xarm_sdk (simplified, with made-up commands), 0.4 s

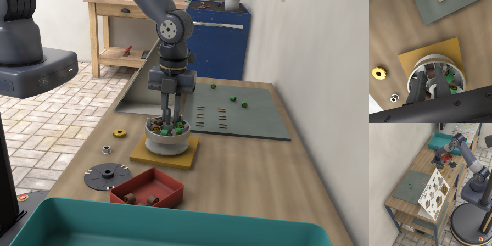R 566 -57 87, 0 0 -100, 100 9 0, 19. Base. Camera 796 -797 445, -22 87 -44, 96 28 7
arm.set_servo_cartesian([566.3, -56.5, 86.8, -179.9, -0.1, 95.1])
arm.set_gripper_position(147)
base.move(0.0, 0.0, 0.0)

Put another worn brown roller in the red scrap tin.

arm.set_servo_cartesian([566.7, -57.1, 80.7, -179.9, -0.1, 95.0])
arm.set_gripper_position(0)
